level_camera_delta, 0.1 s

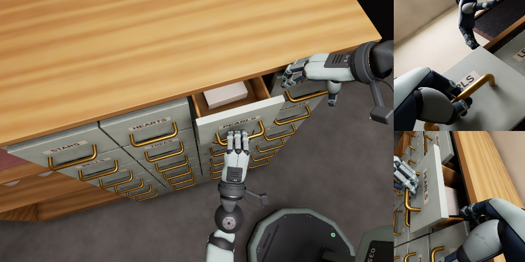R 201 483 260, 0 100 0, -87 0 49, 81, tips 13 -10 103, 18 89 104, 3 89 105, -11 90 102. L 75 604 215, 10 23 97, -3 97 -22, 0, tips 13 -40 101, 18 -42 105, 4 -35 101, -10 -38 102. Camera 641, -5 94 35, 100 5 0

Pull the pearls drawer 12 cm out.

R501500498500500500500 L511498456500500500500t506470478i497523487m501504498r500499500
